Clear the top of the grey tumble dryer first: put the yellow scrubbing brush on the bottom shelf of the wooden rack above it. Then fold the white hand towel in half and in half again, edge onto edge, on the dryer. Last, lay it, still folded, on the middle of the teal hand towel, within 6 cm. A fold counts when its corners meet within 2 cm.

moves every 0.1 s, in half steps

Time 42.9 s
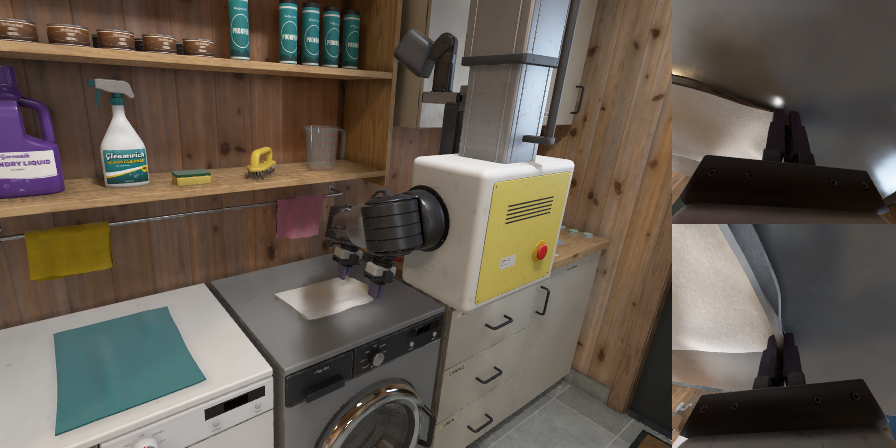C517 R539655548481597488581523554005e613569582 L514655581481597488581522554005e511581512

R479452483506500489500 L476454484506500489500e400452488
R465440480507500488500 L463438480511498483500e378446477
R452440473508500486500 L452438473513498477500e373450458
R449448466510500485500 L447446465517500472500
R448458463510500485500 L446456462518500470500
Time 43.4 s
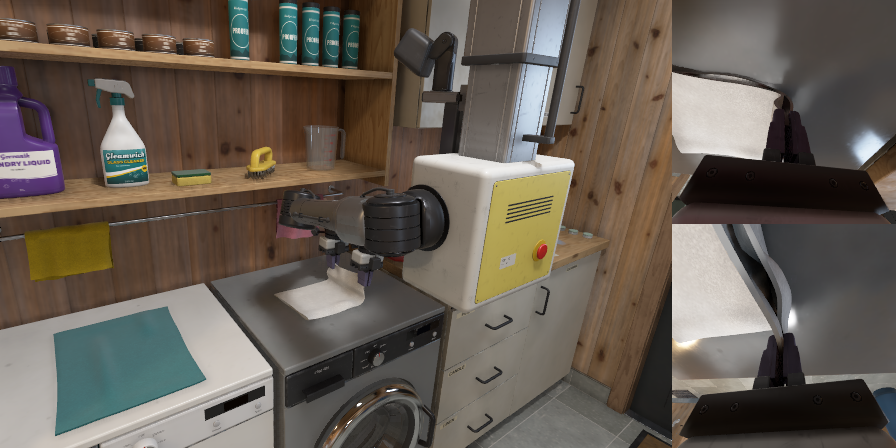C517 R529641540493600496583508555005e598559580 L503641574499600500583500556005e481569502

R448464463510500485500 L445460464518500470500
R448472468510500485500 L448470468518500470500
R452482469508500486500e425484465 L450480468518500470500
R454490470507500488500e429486462 L453488467519500471500
R456494470509500486500e432496459 L454494470519500471500
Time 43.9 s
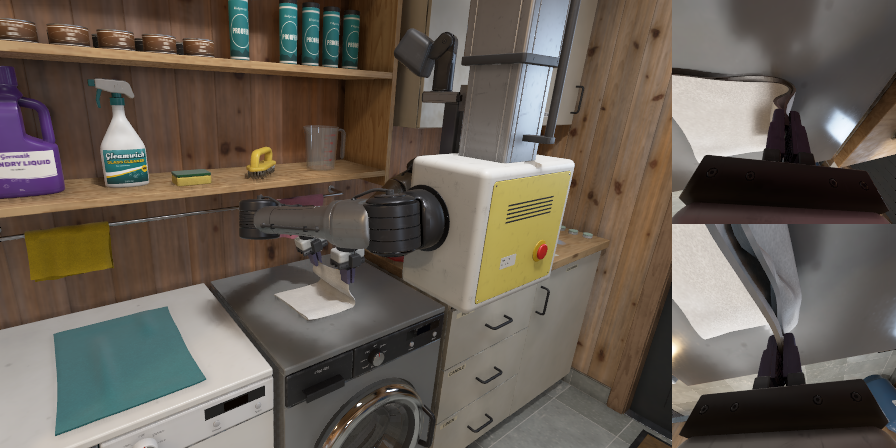C517 R515635531506600504583493555004e577554570 L489635564525595518579469553005e458570482

R454502470509500488500e433506456 L451502471518500470500
R452508469506500489500 L452508469518500470500
R452514469506500489500 L452512469519500471500
R454518470508500490500 L456518470519500473500
R457524471508500490500 L456524470516500474500e486538448
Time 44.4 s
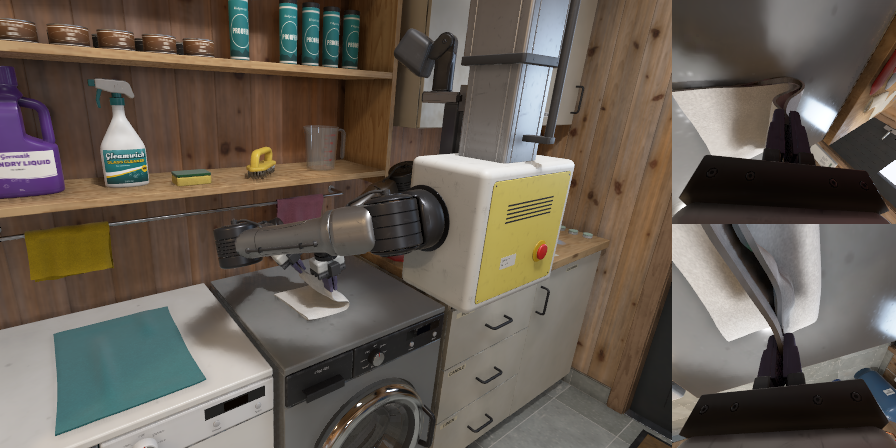C517 R502638523516598511582481554004e560558557 L476638556549581533567441545005e449580463

R459528474505500491500 L457528473515500478500
R465524478504500495500 L465526478511500483500
R478518485503500497500 L476520484507500488500
R489510494 L489510494505500493500
hold
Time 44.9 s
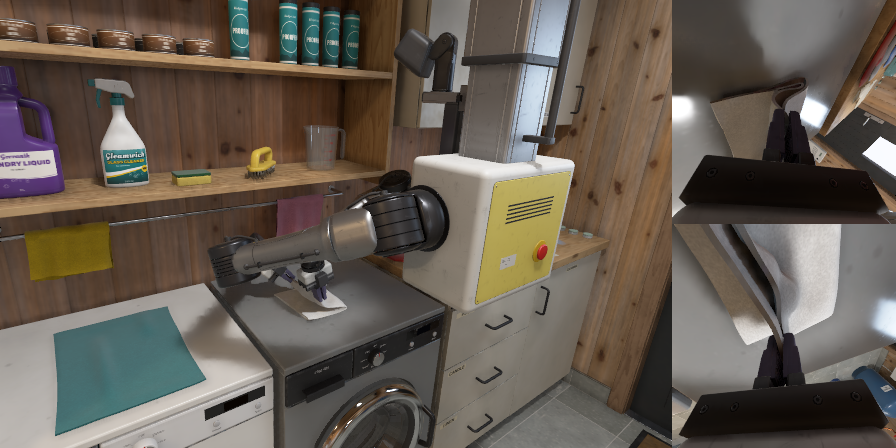C517 R495643518520597514581476554004e552563547 L470643551558572539560430540005e448587455

hold
hold
R491508495501496498500 L491506495501496496500
R483514489501490496500 L481512488505492493500
R477522483501488496500 L473520481505488491500
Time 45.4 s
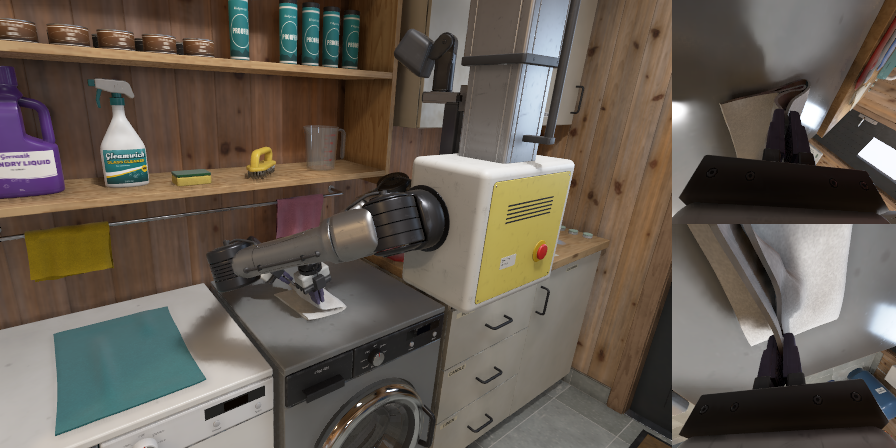C517 R493645517520597515578475557004e550565544 L467645550558569543556428541005e448588453

R476528484503490499500e486532469 L474526479505488493500
R481530488503494499500e495542474 L480526486504492495500
R488528491 L486526491
R493520495500498500500 L491520495
R494514498499498502526 L494512498500500500515
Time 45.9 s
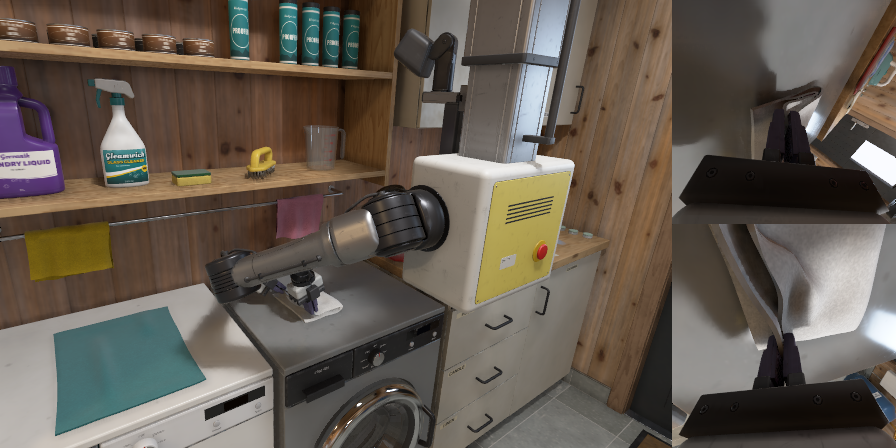C517 R489651514520596517575474560005e548573537 L462651546558567547552425542005e449593449

L498506499
hold
hold
hold
hold
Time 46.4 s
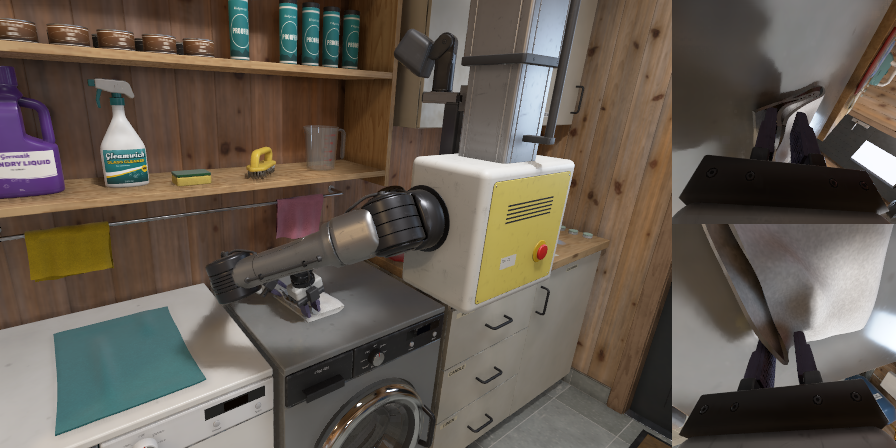C517 R489652514520597517575474560030e548574537 L462651546558567547552425542020e449593449

R500500500
hold
R500498500 L498498499500500500503
R500488500 L491486495
R500476500500500500507 L485474488499500502511
R500468500499502502500 L482468487495502507500
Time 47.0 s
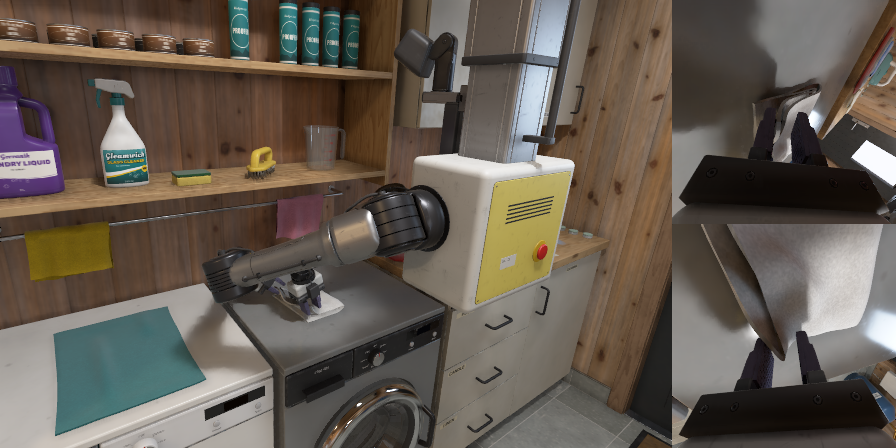C517 R489649514520597516576475560030e548572538 L460648544557568546553426542027e448591447

R501464503496504505513 L485466490491504512517
R505470504493504508500 L491472495487504518500e483456511
R505478504492506510519 L498482499482506525508e488452521
R503484503491506512500 L501484503481506527500
R504484501491506512507 L501484503481506527506
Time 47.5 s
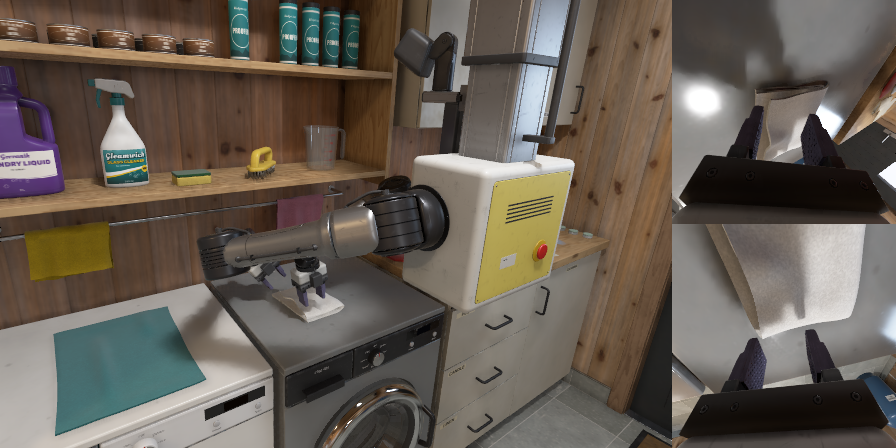C517 R490642514512599509580486558053e552567545 L459641544543584532568446549052e444580450

R506484502494506511500 L499486502483506523500
R503484503495504509500 L499488502486504520503
R501490503496502505500 L500492500490502515500
R502494501497502503500 L500494500492502510500
hold
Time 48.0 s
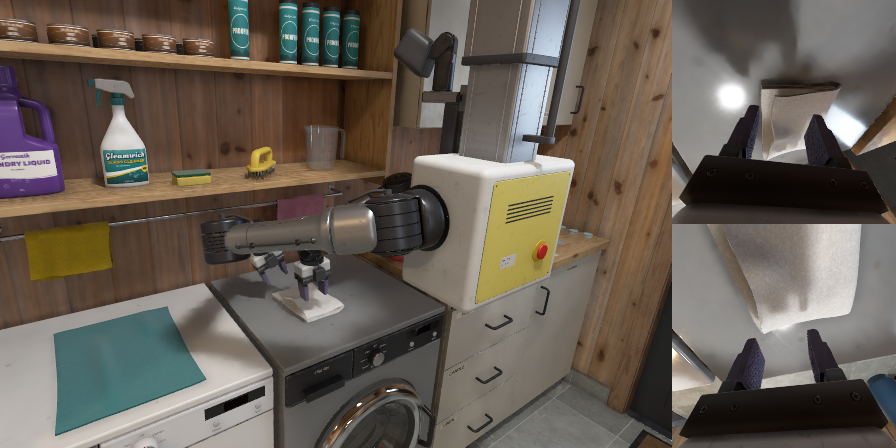C517 R491639515506600504583493556054e555565550 L458639544531593521577462552057e444574455

R500500500500500500503
R501500498500500500500
R501500498
hold
hold
hold
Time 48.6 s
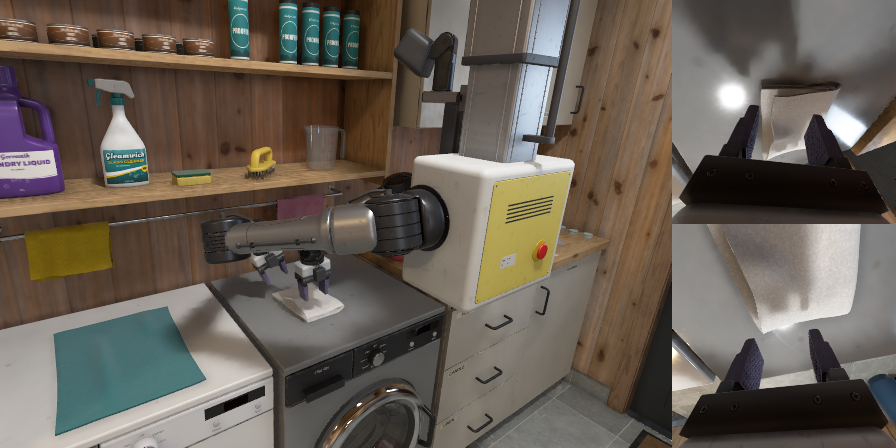C517 R491639515506600504583493556057e555565551 L458639544531593521577462552057e444574455

R497514497501498496500 L501510498501498498497
R492528493505496493500 L501522496503496497495
R490542488507492492500 L502534494505494493500
R490548486508490490500 L503540493505492491500
R492548488506492489500 L504540495505490493495
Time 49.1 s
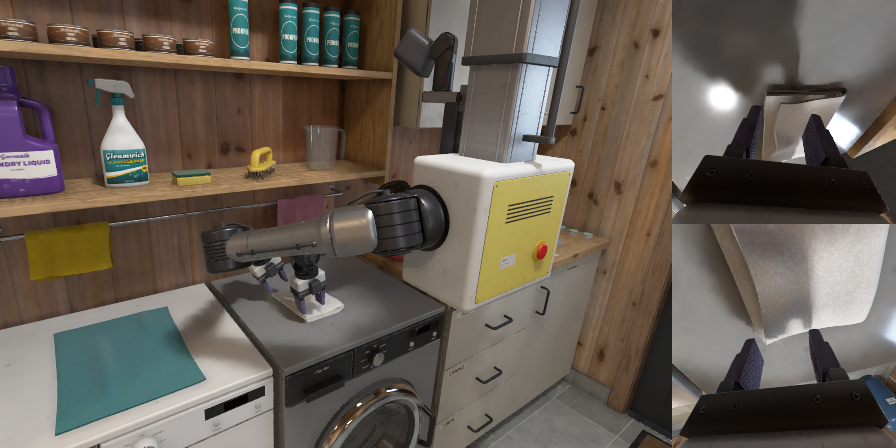C517 R489647513512599509579485559057e551571543 L459646543534590525573457554052e445579453

R491542490505494491500 L503538497504492495500e503516497
R495536496 L506532502
R498530499 L506524507
R501522503 L506520507
R500516500 L505514504
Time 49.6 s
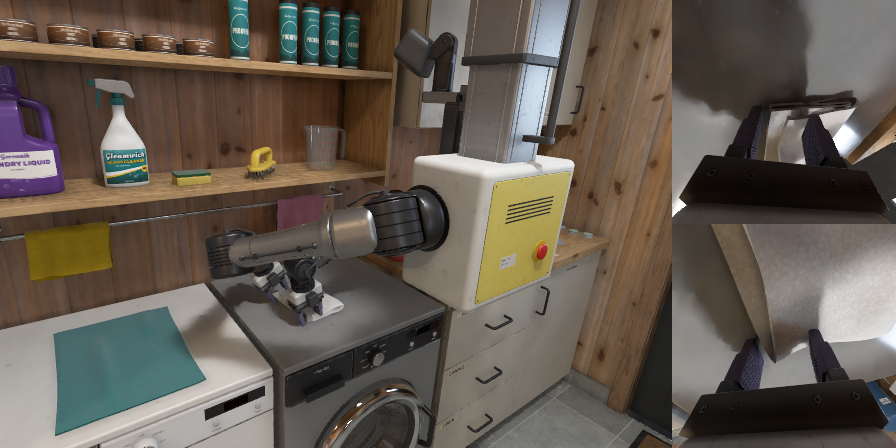C517 R488657511515598512577480561056e548577536 L460654544535589528570455556050e446583454

R500510500 L509506505
L514502509
L517500511
L515502510499500502500
L512506509492500510500
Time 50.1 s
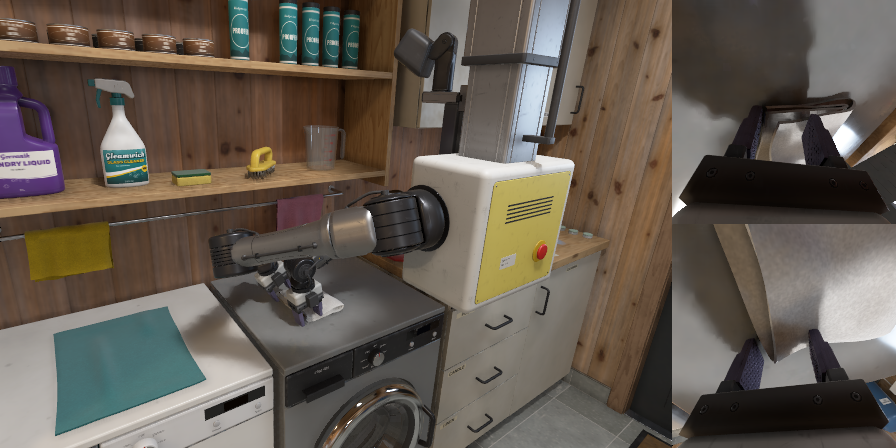C517 R488657511515598512577480561056e548577536 L463655546534590527570457556050e447583457

L507512505484500520500
R500510500 L506516502482500525500
R500512500500500500487 L502520501483500523490
L502516501491500514500
R504512501503500499473e503516497 L504512501499500504490
